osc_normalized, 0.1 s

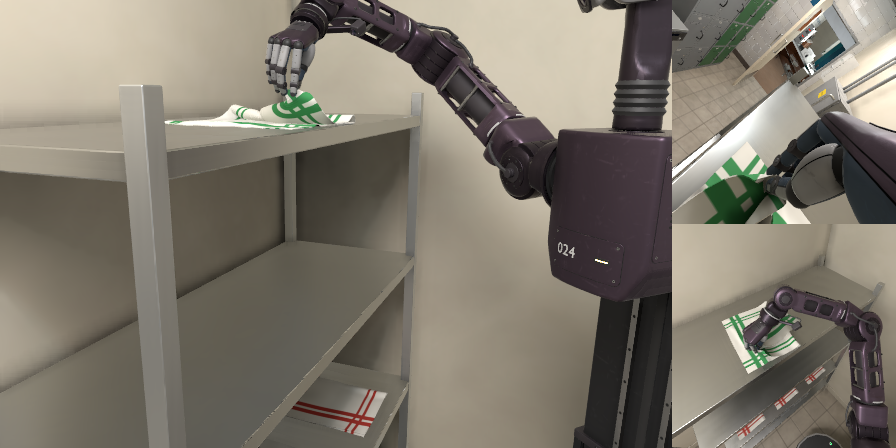R 447 -323 1561, 22 2 -98, 63 76 16, 0, tips 13 31 104, 18 41 105, 2 41 106, -10 38 102, -23 39 92. Camera 729 528 1552, -38 -89 -23, -92 39 1

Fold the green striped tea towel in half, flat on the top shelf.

[0.019, 0.024, -0.045, 0.011, 0.001, 0.031, 1.00, 0.000, 0.000, 0.000, 0.000, 0.000, 0.000, 0.000, 0.000, 0.000, 0.000, 0.000, 0.000, 0.000, 0.000, 0.000]
